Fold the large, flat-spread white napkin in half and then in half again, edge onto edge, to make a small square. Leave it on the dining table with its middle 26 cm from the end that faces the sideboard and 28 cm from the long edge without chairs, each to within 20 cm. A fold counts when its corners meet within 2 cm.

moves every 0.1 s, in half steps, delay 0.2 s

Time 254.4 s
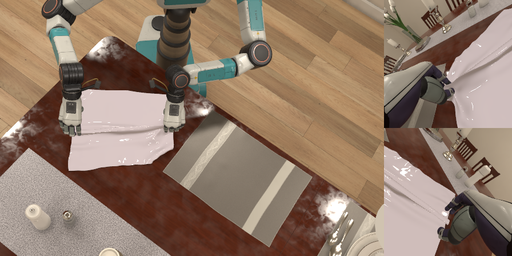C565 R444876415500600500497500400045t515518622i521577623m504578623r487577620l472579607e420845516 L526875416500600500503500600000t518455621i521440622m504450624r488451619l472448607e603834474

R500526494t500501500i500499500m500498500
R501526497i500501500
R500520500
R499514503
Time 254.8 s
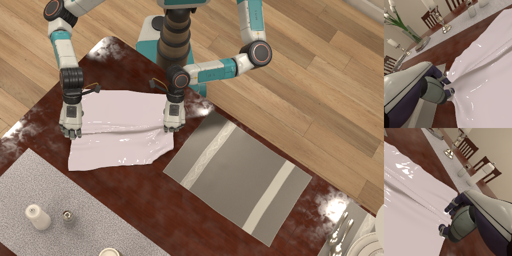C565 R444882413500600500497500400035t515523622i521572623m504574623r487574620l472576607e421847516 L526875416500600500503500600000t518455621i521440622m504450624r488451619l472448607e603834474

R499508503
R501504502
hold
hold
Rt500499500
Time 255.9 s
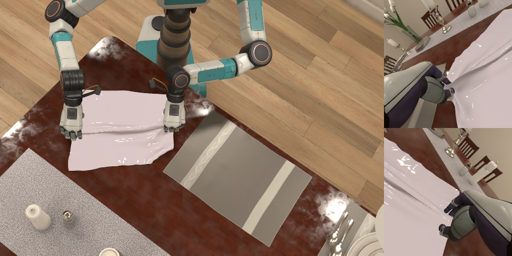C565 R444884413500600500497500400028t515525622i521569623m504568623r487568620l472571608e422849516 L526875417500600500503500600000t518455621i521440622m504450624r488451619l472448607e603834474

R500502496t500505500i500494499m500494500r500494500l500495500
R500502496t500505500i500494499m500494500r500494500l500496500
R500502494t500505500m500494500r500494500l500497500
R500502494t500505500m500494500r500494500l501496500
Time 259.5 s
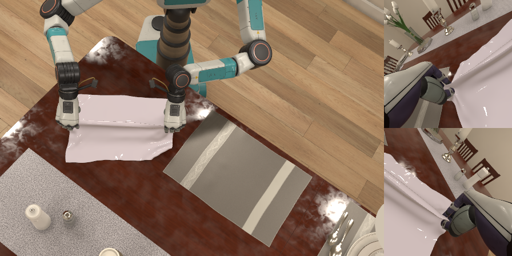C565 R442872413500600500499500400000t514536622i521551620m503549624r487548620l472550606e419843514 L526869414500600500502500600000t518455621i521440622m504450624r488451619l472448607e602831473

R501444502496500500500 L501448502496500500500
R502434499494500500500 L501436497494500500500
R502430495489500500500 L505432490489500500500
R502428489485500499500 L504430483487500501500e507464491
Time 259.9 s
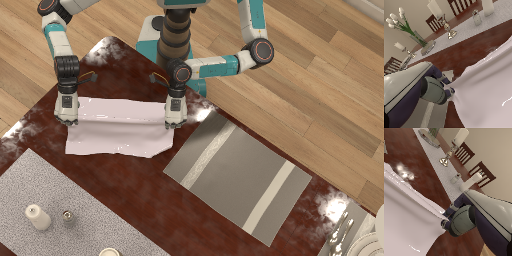C565 R442862413500600497499497400000t514536622i521551620m503549624r487548620l472550606e418840514 L526860414500600497501503600000t518455621i521440622m504450624r488451619l472448607e602827471

R504430481483500500500 L504430477483500500500e505462492
R502434478483500500500 L505434474481500501500e503468492
R502442478483500500500 L504442473483500500500
R503454480485500499500 L503456475485500499500
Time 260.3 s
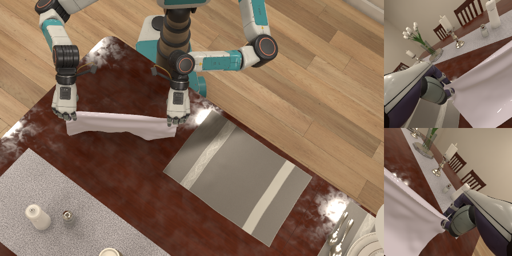C565 R443846410499599486498486401000t514536622i521551620m503549624r487548620l472550606e416836511 L527845409500599486502514599000t518455621i521440622m504450624r488451619l472448607e603820469

R502468482487500501500 L503468480487500501500
R502482489490500502500 L503482486492500501500
R502494495 L502492493496500500500
hold
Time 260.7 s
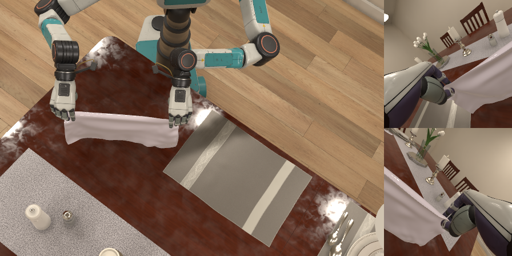C565 R443837405499597475498475403000t514536622i521551620m503549624r487548620l472550606e417835508 L527836404499597476502524597000t518455621i521439622m504450624r488451619l472448607e604815468

hold
hold
hold
hold
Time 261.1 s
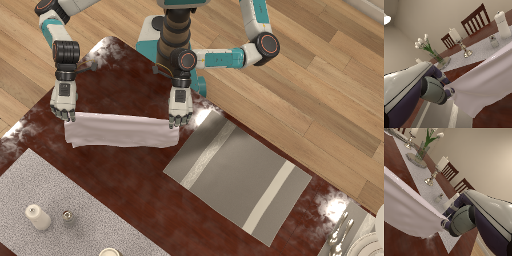C565 R443837404499597474499474403000t514536622i521551620m503549624r487548620l472550606e417835508 L527835403500597475502525597000t518455621i521439622m504450624r488451619l472448607e604815468

hold
hold
hold
hold
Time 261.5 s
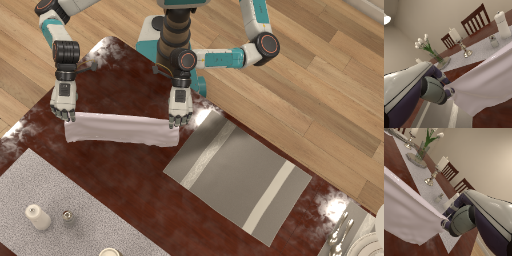C565 R443837404499597474499474403000t514536622i521551620m503549624r487548620l472550606e417835508 L527835403500597475502525597000t518455621i521439622m504450624r488451619l472448607e604815468

hold
hold
hold
hold
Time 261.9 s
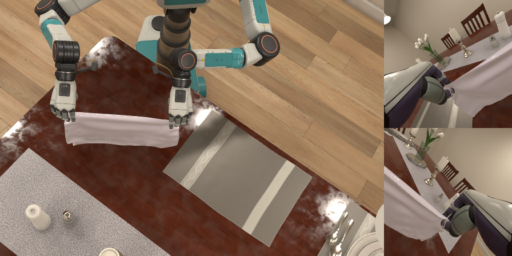C565 R443837404499597474499474403000t514536622i521551620m503549624r487548620l472550606e417835508 L527835403500597475502525597000t518455621i521439622m504450624r488451619l472448607e604815468

hold
hold
hold
hold
hold
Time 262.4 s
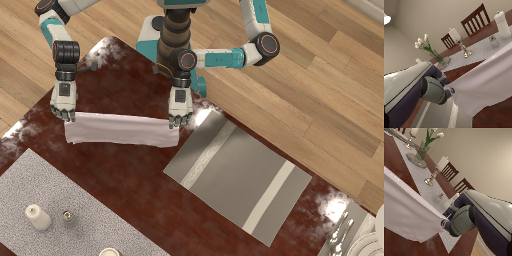C565 R443837404499597474499474403000t514536622i521551620m503549624r487548620l472550606e417835508 L527835403500597475502525597000t518455621i521439622m504450624r488451619l472448607e604815468

hold
R500502504 L501500504
R499506509 L501504508
R501510513 L502508510
R499512515 L502510512
R500516517 L501512513
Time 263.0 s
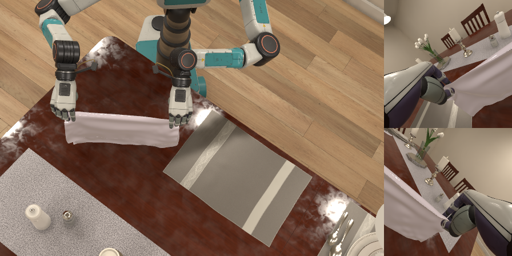C565 R443838405499597474499474403000t514536622i521551620m503549624r487548620l472550606e417836509 L527836404500597475502525597000t518455621i521439622m504450624r488451619l472448607e604816469

R500516517 L501514513
R499516515 L502512510
R501516513 L502510510
R500512511 L501508508
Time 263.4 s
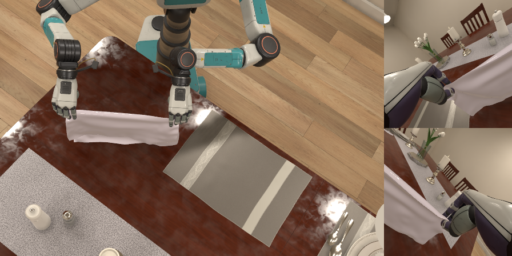C565 R443841409499597474499474403000t514536622i521551620m503549624r487548620l472550606e417839513 L527839406500597475502525597000t518455621i521439622m504450624r488451619l472448607e605818469

R499508509 L500506506
R500504504
hold
hold
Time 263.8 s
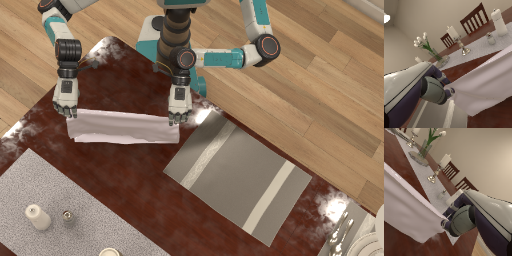C565 R443844411499597474499474403000t514536622i521551620m503549624r487548620l472550606e417841516 L528841408500597475502525597000t518455621i521439622m504450624r488451619l472448607e606819470

hold
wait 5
R500510506496500500500 L500510506496500501500
R501522513493500498500 L501524515492500501500
R502534521489500500500 L503534525489500500500e517522511
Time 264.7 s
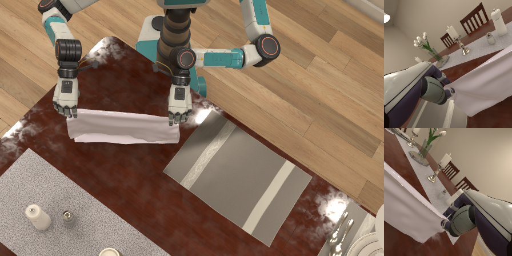C565 R443845411499597474499474403000t514536622i521551620m503549624r487548620l472550606e417841516 L527841408500597475502525597000t518455621i521439622m504450624r488451619l472448607e606819470

R500538528487500501500 L501542532487500501500e518526512
R500544534485498501500 L501548536485500499500e517534515
R501546536485500501500 L501550540485500499500e514538518
R501544536485500499500 L502550544485500501500e512538519
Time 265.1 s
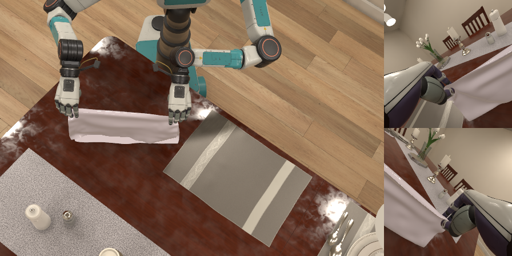C565 R444851415499594467498467406000t514536622i521551620m503549624r487548620l472550606e421850525 L528848413499594467502533594000t518455621i521439622m504450624r488451619l472448607e609824472

R501542536485500499500 L503548546485500501500
R500544539487500501500 L501548547487500501500
R501542540487500501500 L501546547487500501500
R501540540487500501500 L502546549487500499500
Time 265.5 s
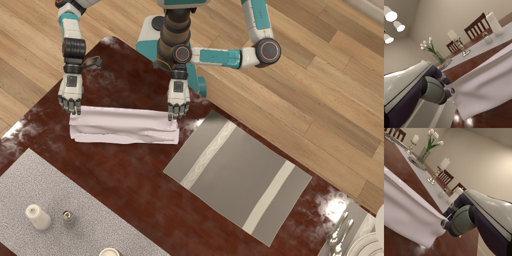C565 R444861423499590456499456410000t514536622i521551620m503549624r487548620l472550606e429859540 L528859422499590456502544590000t518455621i521439622m504450624r488451619l472448607e611833476

R501538540489500500500 L502546549489500500500e503530518
R499538543489500500500 L500544549491500499500e500528517
R500536545491500499500 L502540551491500499500e498530518
R502532544494500500500 L502534549494500500500e498528518
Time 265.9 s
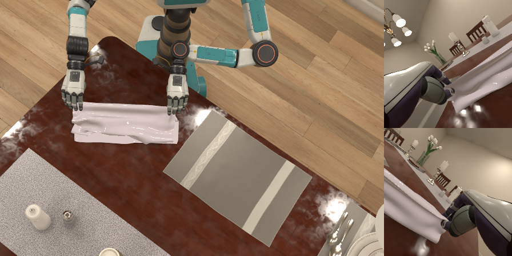C565 R444870431499585448499448415000t514536622i521551620m503549624r487548620l472550606e437864556 L528869432499585448502552585000t518455621i521439622m504450624r488451619l472448607e612841481

R501526540496500500500 L501530542496500500500e498524516
R500520532 L500522534e497518514
R500514522498500501500 L501516525498500501500e497514510
R500508511 L501508513
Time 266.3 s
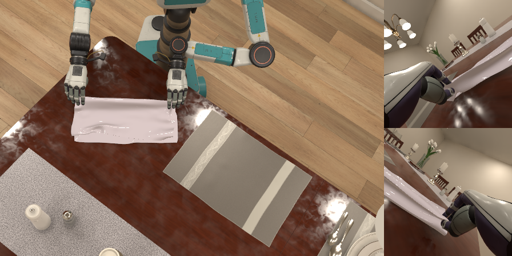C565 R444877441499582443499443418000t514536622i521551620m503549624r487548620l472550606e442863569 L528877442499582443502557582000t518455621i521439622m504450624r488451619l472448607e612847485

hold
hold
hold
hold
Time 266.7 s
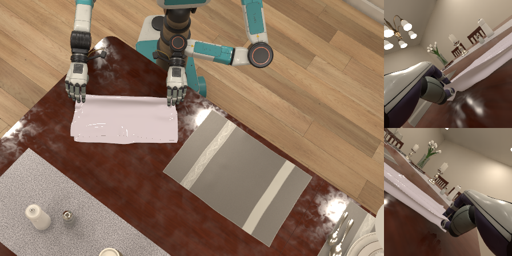C565 R444879444499582443499443418000t514536622i521551620m503549624r487548620l472550606e443862572 L528879446499582443502557582000t518455621i521439622m504450624r488451619l472448607e612849486

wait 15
R500488494502500499500 L502488493504500499500
R501476487506500500500 L501476485506500500500
R500468478509500501500 L499464475509500501500
R500460472511500500500 L500456468511500500500
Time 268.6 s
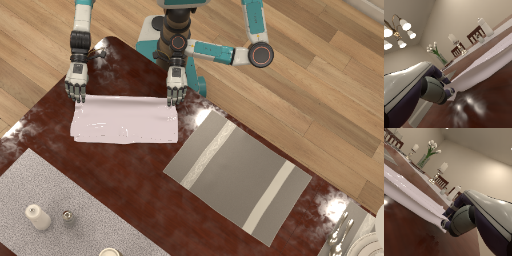C565 R444878443499583444499444417000t514536622i521551620m503549624r487548620l472550606e443862571 L528878444499583444502556583000t518455621i521439622m504450624r488451619l472448607e612848485

R500454466513500499500 L500450461513500499500e500464477
R500450461515500499500 L500448455513500499500e499460475
R501452459515500499500 L499448453513500499500e498462477
R501454457513500501500 L499450453513500499500e497464480
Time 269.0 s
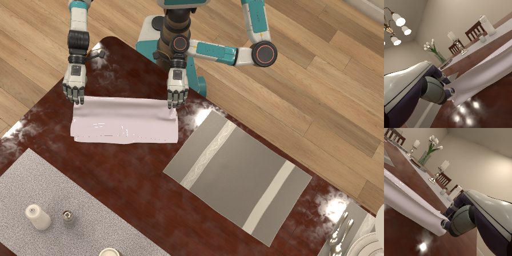C565 R444869436499587451499451413000t514536622i521551620m503549624r487548620l472550606e437862561 L528868437499587451502549587000t518455621i521439622m504450624r488451619l472448607e612843482

R501456457513500501500 L498452451513500501500e495464481
R502456456513500499500 L500454449513500501500e493464481
R504458454513500499500 L500456449513500499500e490464480
R503462452513500499500 L499458447513500499500
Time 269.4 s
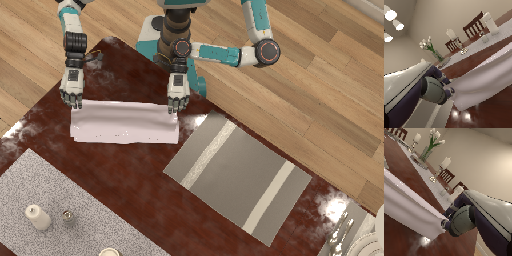C565 R444859427499592461499461408000t514536622i521551620m503549624r487548620l472550606e427857544 L528858426499592461502539592000t518455621i521439622m504450624r488451619l472448607e611834477

R502466456511500500500 L498462451511500500500
R503470463508500499500 L499468458509500501500
R501476470506500500500 L502474465506500500500
R501482474506500500500 L499478470506500500500
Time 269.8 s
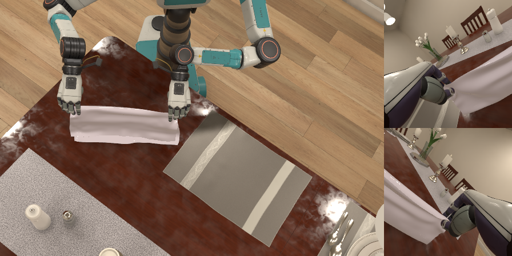C565 R445851417499595470498470405000t514536622i521551620m503549624r487548620l472550606e420848527 L528849415499595470502530595000t518455621i521439622m504450624r488451619l472448607e609827473

R501486480504500500500 L500484478
R501488487502500499500 L501490485502500499500
L500494494
R500498500
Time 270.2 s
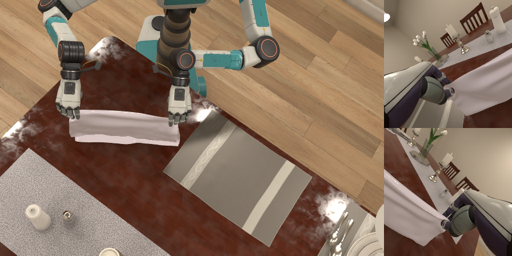C565 R445848412499597474498474403000t514536622i521551620m503549624r487548620l472550606e417842518 L528845409500597474502526597000t518455621i521439622m504450624r488451619l472448607e606823471

hold
R500498500
R502500499
R502498499
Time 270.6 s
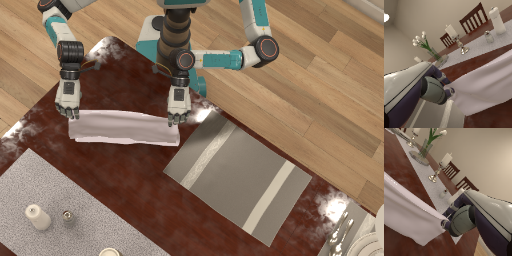C565 R445847411499597474498474404000t514536622i521551620m503549624r487548620l472550606e417841517 L527845409500597474502526597000t518455621i521439622m504450624r488451619l472448607e606823471

hold
hold
hold
L498498501
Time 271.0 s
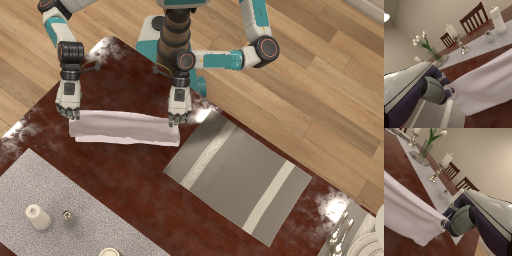C565 R445847411500597474498474403000t514536622i521551620m503549624r487548620l472550606e417841517 L528845409500597474502526597000t518455621i521439622m504450624r488451619l472448607e606823471

hold
hold
hold
hold
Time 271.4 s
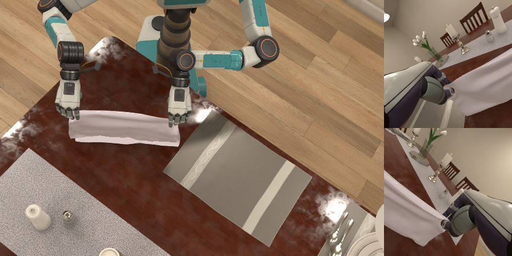C565 R445847411499596474498474404000t514536622i521551620m503549624r487548620l472550606e417841517 L528845409500597474502526597000t518455621i521439622m504450624r488451619l472448607e606823471

hold
hold
hold
hold
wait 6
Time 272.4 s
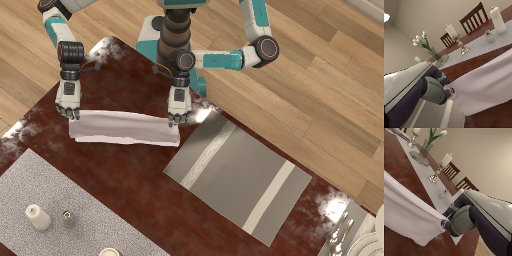C565 R445847411499597474498474404000t514536622i521551620m503549624r487548620l472550606e417841517 L528845409500597474502526597000t518455621i521439622m504450624r488451619l472448607e606823471

hold
hold
hold
R500500500 L500500500
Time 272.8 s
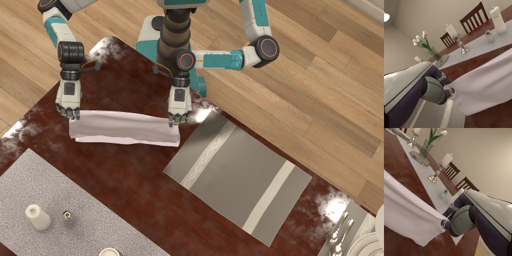C565 R445847411500596474498474404000t514536622i521551620m503549624r487548620l472550606e417841517 L528845409500597474502526597000t518455621i521439622m504450624r488451619l472448607e606823471

R498500501 L498500501
hold
hold
hold
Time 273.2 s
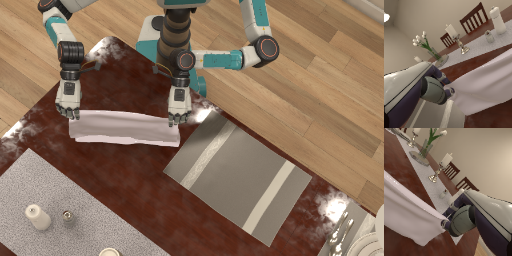C565 R445847411499596474498474404000t514536622i521551620m503549624r487548620l472550606e417841517 L528845409500597474502526597000t518455621i521439622m504450624r488451619l472448607e606823471

R503498501 L503498501
hold
hold
hold
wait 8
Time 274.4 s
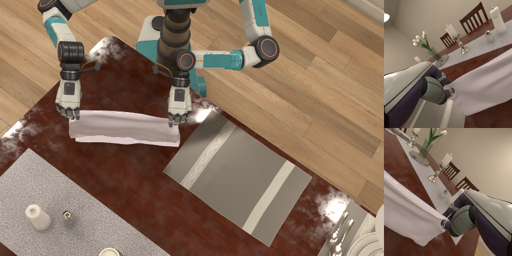C565 R445847411499597474498474404000t514536622i521551620m503549624r487548620l472550606e417841517 L528845409500597474502526597000t518455621i521439622m504450624r488451619l472448607e606823471

hold
hold
hold
hold
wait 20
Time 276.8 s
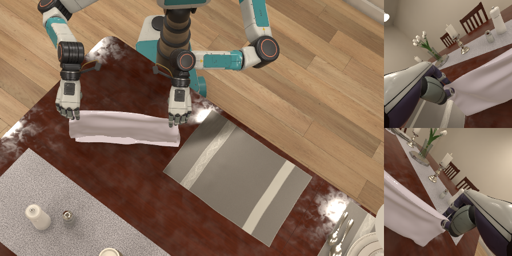C565 R445848411499597474498474403000t514536622i521551620m503549624r487548620l472550606e417841517 L528845409500597474502526597000t518455621i521439622m504450624r488451619l472448607e606823471

R500500500 L500500500
R502500499 L502500499
hold
hold
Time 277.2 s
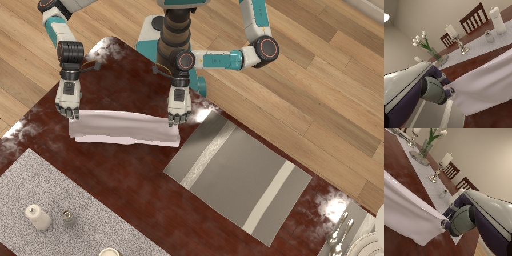C565 R445848411499597474498474404000t514536622i521551620m503549624r487548620l472550606e417841517 L527845409500597474502526597000t518455621i521439622m504450624r488451619l472448607e606823471

R500498500
hold
R499498503
hold
hold
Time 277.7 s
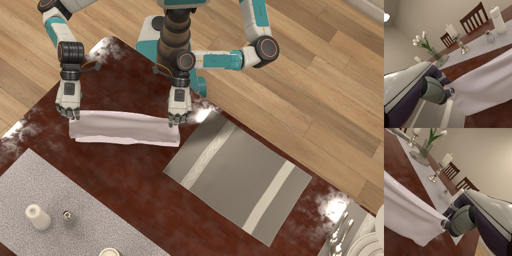C565 R445847411500597474498474404000t514536622i521551620m503549624r487548620l472550606e417841517 L528845409500597474502526597000t518455621i521439622m504450624r488451619l472448607e606823471

R500496500 L500496500
R501490497 L502494499
R500488496 L501494497
R500492494
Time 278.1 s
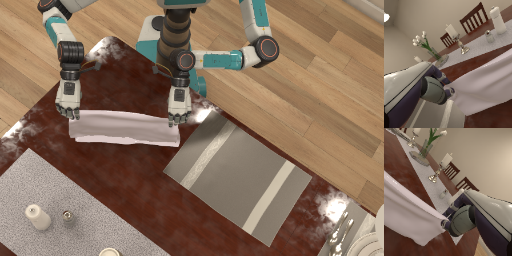C565 R445847411499596474498474404000t514536622i521551620m503549624r487548620l472550606e417841517 L528845409500597474502526597000t518455621i521439622m504450624r488451619l472448607e606823471

R500496496 L500498500
R501498497
hold
hold
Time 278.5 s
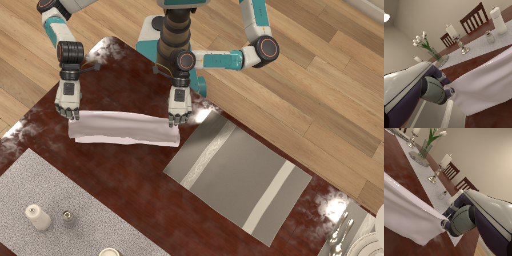C565 R445846410500597474498474403000t514536622i521551620m503549624r487548620l472550606e417840515 L528844408500597474502526597000t518455621i521439622m504450624r488451619l472448607e606822470

hold
hold
hold
hold
R499498503 L501498502
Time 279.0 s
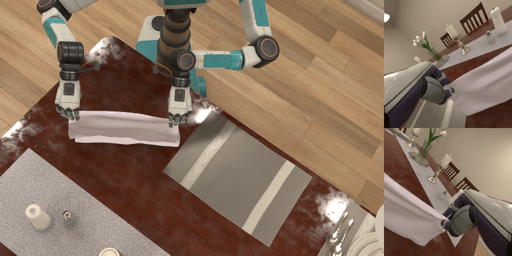C565 R445846410499597474498474404000t514536622i521551620m503549624r487548620l472550606e417840515 L528844408500597474502526597000t518455621i521439622m504450624r488451619l472448607e606822470

hold
hold
hold
hold
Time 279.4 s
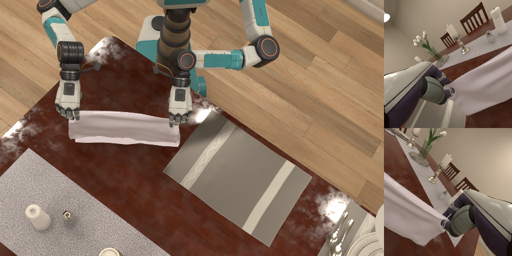C565 R445846410500596474498474404000t514536622i521551620m503549624r487548620l472550606e417840515 L528844408500597474502526597000t518455621i521439622m504450624r488451619l472448607e606822471

hold
hold
R500498500
hold
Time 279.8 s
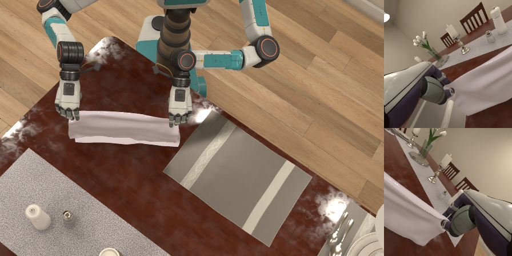C565 R445846410500597474498474404000t514536622i521551620m503549624r487548620l472550606e417840515 L528844408500597474502526597000t518455621i521439622m504450624r488451619l472448607e606822471

hold
hold
hold
hold
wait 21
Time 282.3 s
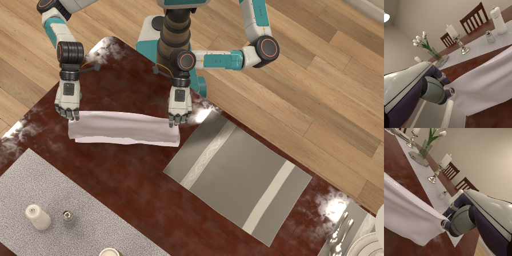C565 R445845409499597474498474404000t514536622i521551620m503549624r487548620l472550606e417840515 L528844408500597474502526597000t518455621i521439622m504450624r488451619l472448607e606822471

R501498502
hold
hold
hold
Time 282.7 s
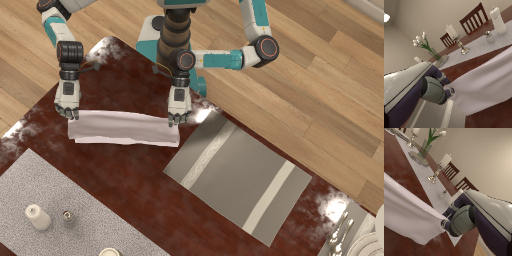C565 R445845410499596474498474404000t514536622i521551620m503549624r487548620l472550606e417840515 L528844408500597474502526597000t518455621i521439622m504450624r488451619l472448607e606822471

hold
hold
hold
hold
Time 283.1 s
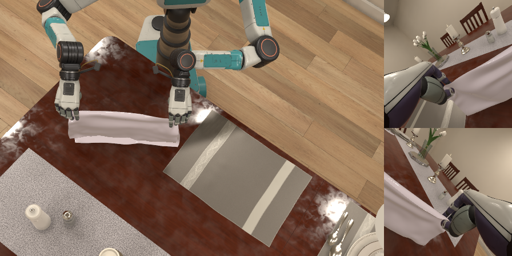C565 R445845410499597474498474404000t514536622i521551620m503549624r487548620l472550606e417840515 L528844408500597474502526597000t518455621i521439622m504450624r488451619l472448607e606822471

hold
hold
hold
hold
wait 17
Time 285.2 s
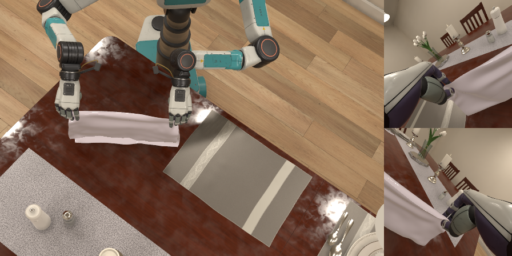C565 R445845410499597474498474404000t514536622i521551620m503549624r487548620l472550606e417840515 L528844408500597474502526597000t518455621i521439622m504450624r488451619l472448607e606822471

L499498503
hold
hold
Le502492499
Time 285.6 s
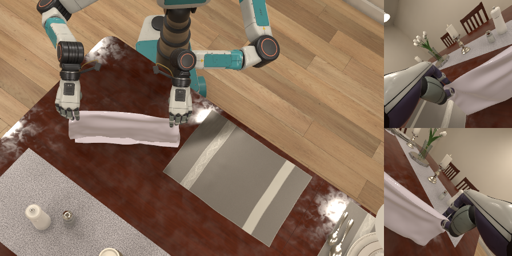C565 R445845410500596474498474404000t514536622i521551620m503549624r487548620l472550606e417840515 L528844408500597474502526597000t518455621i521439622m504450624r488451619l472448607e606822471

hold
hold
hold
R503500501 L503500503
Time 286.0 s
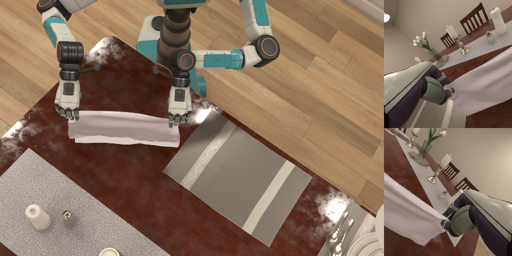C565 R445845410499596474498474404000t514536622i521551620m503549624r487548620l472550606e417840515 L528844408500597474502526597000t518455621i521439622m504450624r488451619l472448607e606821471

hold
hold
R500498500 L503498501
L506498500
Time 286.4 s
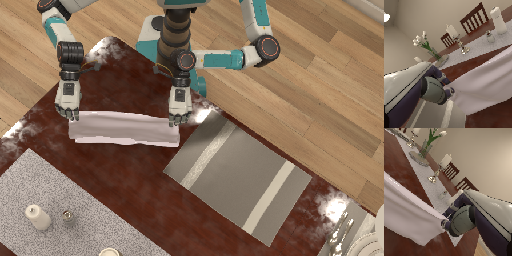C565 R445846410499597474498474404000t514536622i521551620m503549624r487548620l472550606e417840515 L528844408500597474502526597000t518455621i521439622m504450624r488451619l472448607e606822471

R500500500 L506500500
R498502501 L504502500
R498508501 L503504503
R501512502 L502508506
